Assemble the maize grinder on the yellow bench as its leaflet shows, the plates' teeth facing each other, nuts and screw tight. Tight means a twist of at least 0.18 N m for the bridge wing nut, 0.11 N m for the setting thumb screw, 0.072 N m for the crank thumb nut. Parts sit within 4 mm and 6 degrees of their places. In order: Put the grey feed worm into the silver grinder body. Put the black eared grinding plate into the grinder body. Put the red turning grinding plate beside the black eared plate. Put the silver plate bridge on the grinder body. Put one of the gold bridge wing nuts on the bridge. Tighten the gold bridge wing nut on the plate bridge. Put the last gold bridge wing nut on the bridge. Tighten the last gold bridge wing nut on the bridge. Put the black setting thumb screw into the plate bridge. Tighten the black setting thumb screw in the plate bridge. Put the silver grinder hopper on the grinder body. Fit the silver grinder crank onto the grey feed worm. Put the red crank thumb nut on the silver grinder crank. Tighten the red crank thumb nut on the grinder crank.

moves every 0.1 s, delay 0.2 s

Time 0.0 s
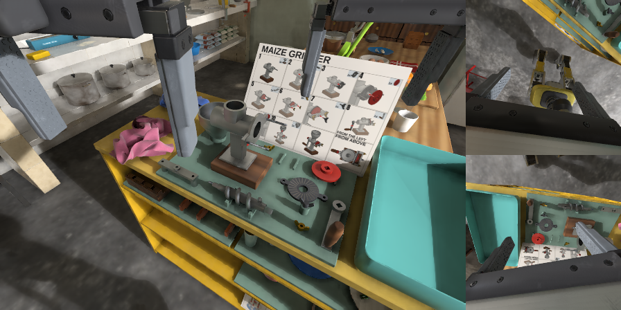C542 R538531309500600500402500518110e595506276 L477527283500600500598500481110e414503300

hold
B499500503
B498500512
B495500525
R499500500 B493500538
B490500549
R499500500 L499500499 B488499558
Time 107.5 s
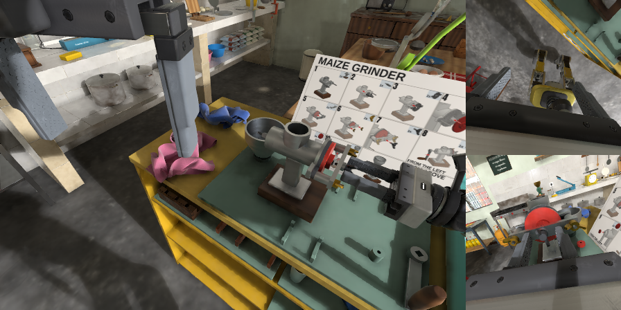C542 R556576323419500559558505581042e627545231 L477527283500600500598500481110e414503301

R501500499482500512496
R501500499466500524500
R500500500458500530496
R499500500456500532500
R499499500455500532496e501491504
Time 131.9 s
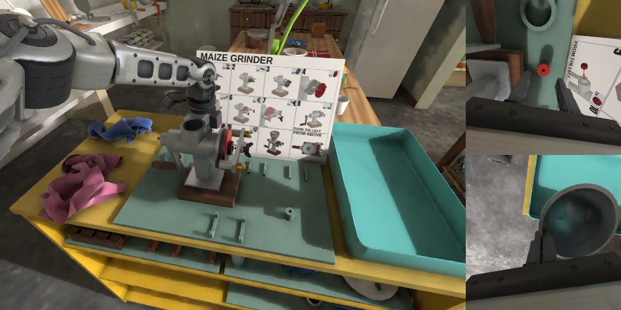C542 R617561294499600506475494597002e629518220 L482601367500600500535500594044e441521313

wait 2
L499510500
L499520501
L499522501
L499517501
L499514500
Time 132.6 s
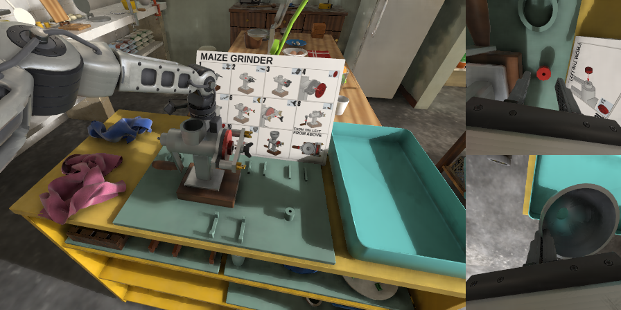C542 R617561294499600506475494597002e629518221 L482605367500600500535500594044e441524313

L500513500
L500508500
hold
hold
L500499500500500500460
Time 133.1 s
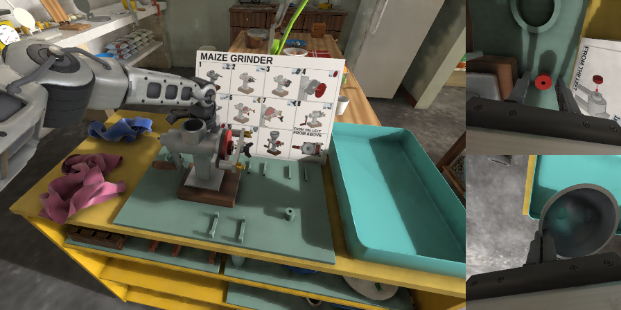C542 R617561294499600506475494597002e629518220 L482613367500600500535500594044e443529313

L500500500500500500460
L500500500500500500468
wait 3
L500492500
L500485500
L499485501499498496500
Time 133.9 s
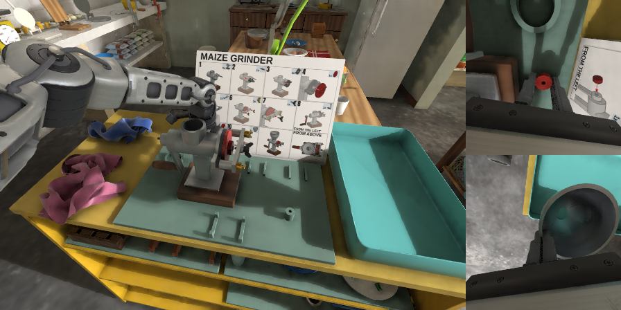C542 R617561294499600506475494597002e629518221 L482613367500600500535500594027e443529313

L496490502497495492500
L490490505496493489500
L483487507495491486500
L474482507493488481500
L465478505490486476500
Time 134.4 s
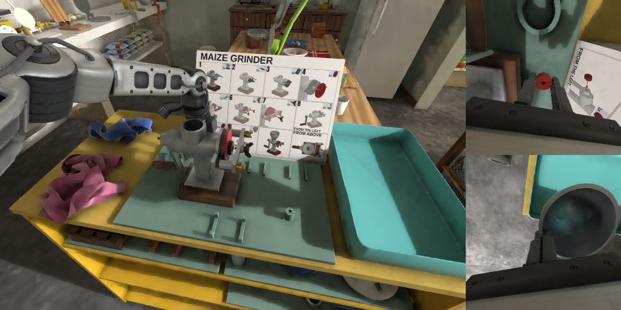C542 R617561294499600506475494597002e629518220 L480606368510599497529500596027e437527313

L460473497487484470500
L460470489485483465500
L466469480483484463500
L472470474482487461500
L480472469481490461500
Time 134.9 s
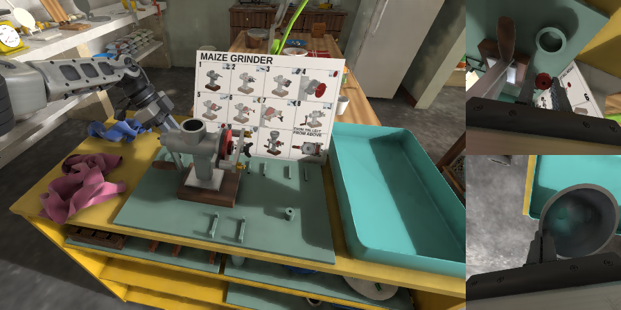C542 R617561294499600506475494597002e629518220 L464595369551585488508509599027e415532306

L485474467481494463500
L491478470484497468500
L495484475486499474500e489513487
L500490482489501482500
L503494489493501488500
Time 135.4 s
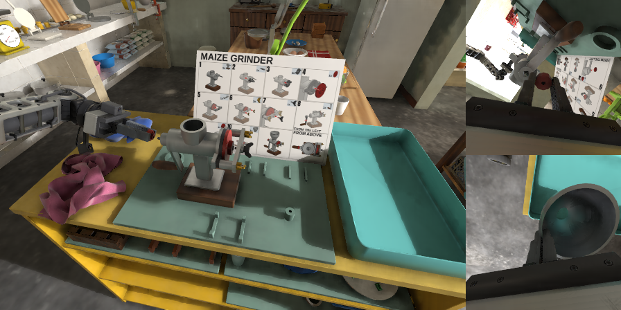C542 R617560294499600506475494597002e629518220 L451579353596523483506541591027e398544294

L508497494496501493500
L511499496498500497500
L509500498499500499500
L503500499
hold
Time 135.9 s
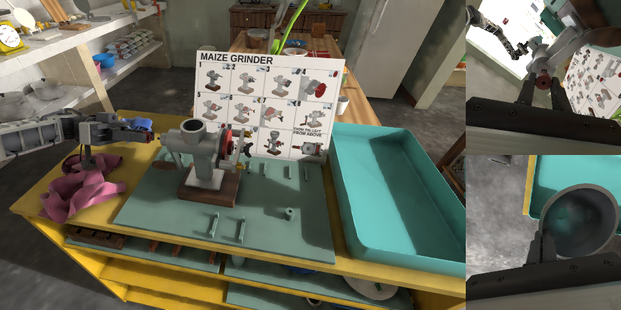C542 R617561294499600506475494597002e629518220 L454576347598500481516550585027e396547292

hold
L503500500
L507501500
L508501499
L506501499
L505500499
